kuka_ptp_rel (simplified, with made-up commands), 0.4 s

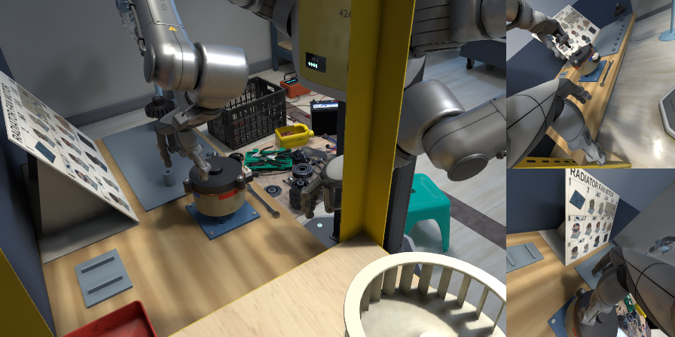R joints 113 20 -103 72 -77 102 -33, 587 15 133, 0 0 -100, 14 -99 0, 51, tips 11 7 134, 15 100 135, 7 47 80, -11 44 71. L joints 104 97 -126 128 -70 23 153, 429 266 67, 0 0 -100, -56 83 0, 104, tips 9 10 133, 26 -112 134, 7 -112 135, -11 -43 71. Torso joints 658. Base. Camera 901 583 553, -53 -63 -56, -72 69 -8

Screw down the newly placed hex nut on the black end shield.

R: GRIP(72.5)
R: SET_thumb({thumb_x -1.2, thumb_y -6.1, thumb_z -1.5})
R: SET_index({index_x 0.2, index_y 4.0, index_z -0.8})
L: GRIP(103.1)
